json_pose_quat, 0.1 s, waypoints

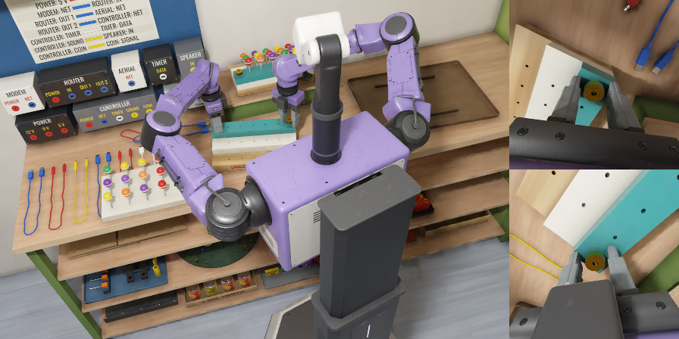R 485 -145 90, 0 0 -100, 90 43 0, 37. L 597 73 91, 0 0 -100, 98 -19 0, 37. Base. Camera -591 426 1159, 64 -25 -73, -46 -89 -9
{"right": {"position": [0.485, -0.145, 0.090], "rotation": [0.000, -0.534, -0.845, 0.000], "gripper": 0.037}, "left": {"position": [0.597, 0.073, 0.091], "rotation": [0.000, 0.770, 0.638, 0.000], "gripper": 0.037}, "base": [0.000, 0.000, 0.000]}

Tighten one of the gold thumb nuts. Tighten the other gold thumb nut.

{"right": {"position": [0.485, -0.144, 0.090], "rotation": [0.000, -0.333, -0.943, 0.001]}, "left": {"position": [0.596, 0.073, 0.091], "rotation": [0.000, 0.608, 0.794, 0.000]}}
